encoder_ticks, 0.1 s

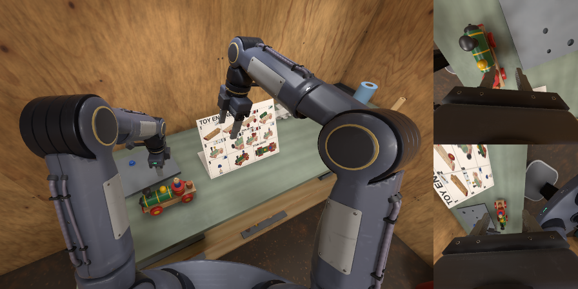R joints -31 40 -1 57 -7 93 92, 497 11 389, -8 15 -99, -87 -49 0, 72. L joints -21 34 -32 98 -10 49 98, 477 273 167, 0 9 -100, 99 14 1, 44. Torso joints 596. Base. Camera 54 8 770, 69 6 -72, 9 -100 0
1690,2502,2039,2692,1970,3108,3098,72,1815,2436,1685,3166,1931,2610,3165,44,596,0,0,2048

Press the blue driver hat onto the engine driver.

1690,2502,2039,2692,1970,3108,3099,72,1891,2482,1690,3100,1914,2594,3071,39,596,0,0,2048
